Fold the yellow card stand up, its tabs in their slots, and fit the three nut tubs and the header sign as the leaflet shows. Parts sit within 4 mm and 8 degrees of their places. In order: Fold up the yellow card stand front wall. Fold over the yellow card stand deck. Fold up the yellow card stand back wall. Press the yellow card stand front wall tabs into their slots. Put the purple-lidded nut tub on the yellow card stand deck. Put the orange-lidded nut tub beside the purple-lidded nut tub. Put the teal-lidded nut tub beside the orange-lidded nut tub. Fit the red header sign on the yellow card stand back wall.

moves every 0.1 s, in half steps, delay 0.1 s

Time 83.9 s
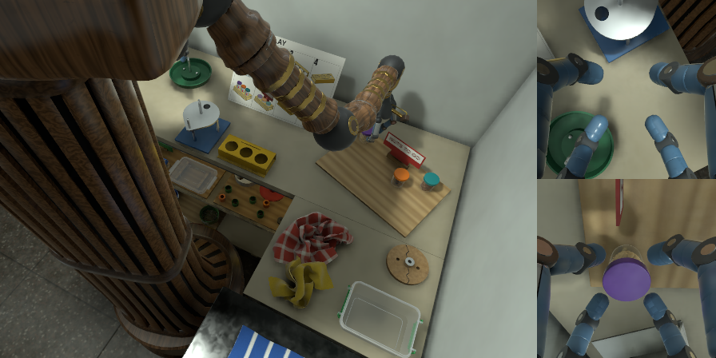C555 R603759485500600499400500502067t500457679i543500678m500543679r456500679e545667401 L419717526525590464479469407072t500546679i546500679m500455679r454500678e439647455

Rt500502500i498500500m500498500r502500500
Rt500508500i493500500m500492500r508500500
Rt500512500i489500500m500489500r512500500
Rt500512500i489500500m500489500r512500500
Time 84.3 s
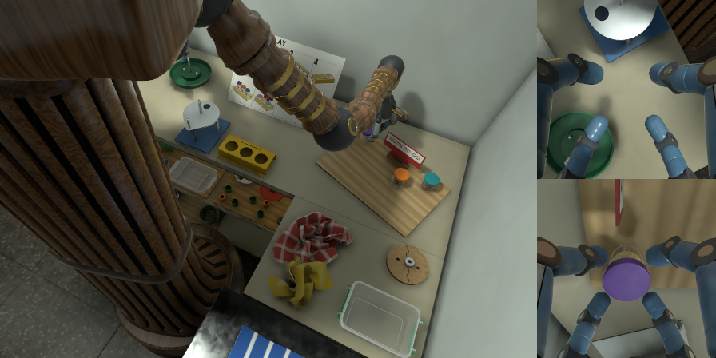C555 R603759485500600499400500502058t500462679i539500679m500539679r461500679e545667400 L419717526525590464479469407072t500546679i546500679m500455679r454500678e439647455

Rt500511500i489500500m500488500r512500500
Rt500501499i498500499m500497499r502500499
Rt500503497i494500496m500493496r505500496
Rt500507495i489500494m500488493r510500494
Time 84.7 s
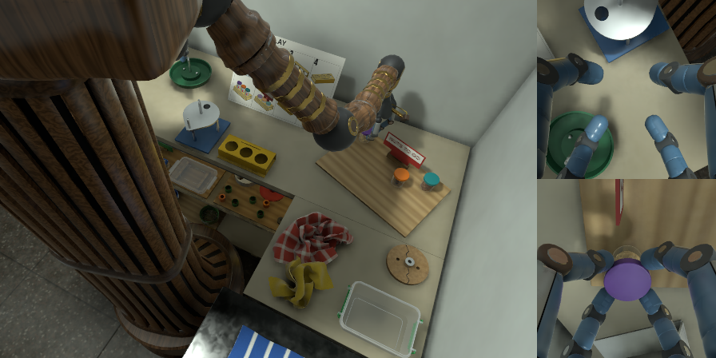C555 R603759485500600499400500502048t500467680i534500680m500534680r467500680e545667400 L419717526525590464479469407072t500546679i546500679m500455679r454500678e439647455

Rt500508496
hold
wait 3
R496496497
hold
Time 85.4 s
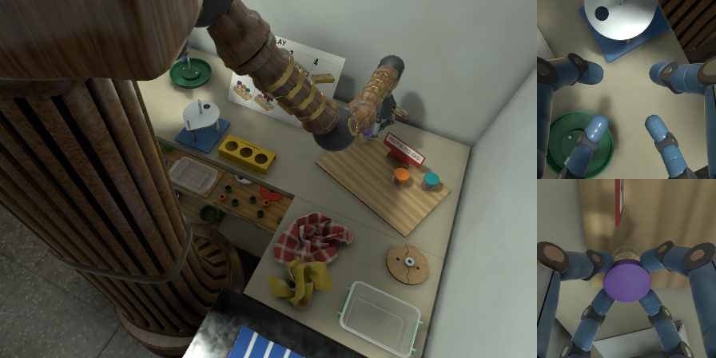C555 R603759485500600499400500502047t500468679i534500678m500534679r467500678e545667400 L419717526525590464479469407072t500546679i546500679m500455679r454500678e439647455

hold
hold
R497478499
R496454497
R495428496e509492488
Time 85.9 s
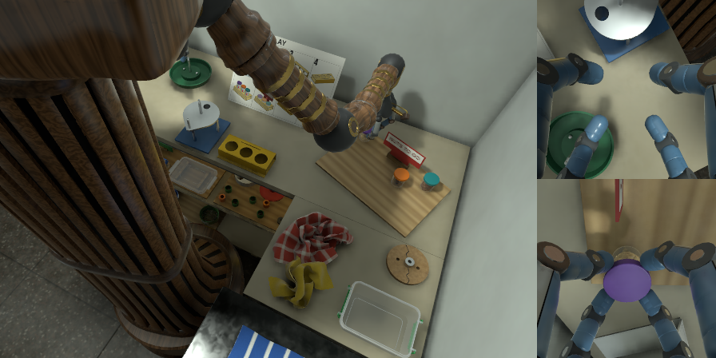C555 R603756485500600500400500502047t500468679i534500678m500534679r467500678e545667400 L419717526525590464479469407072t500546679i546500679m500455679r454500678e439647455

R491410496e510492485
R470406496500498500500e505494479
R447414490500496500500e494502476
R420442487499494503500e477516474
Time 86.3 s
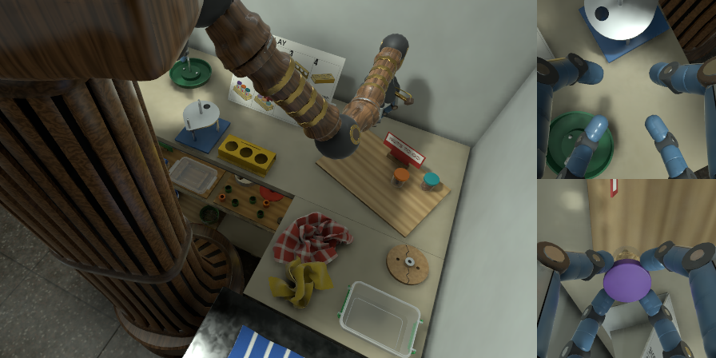C555 R596735484501600500400501501047t500468679i534500678m500534679r467500678e544667392 L419717526525590464479469407072t500546679i546500679m500455679r454500678e439647455

R401468486499492503500e464528476
R394488485498492501500e454534478
R390496483498492501500e448534480
R390500483497492504500e446532481
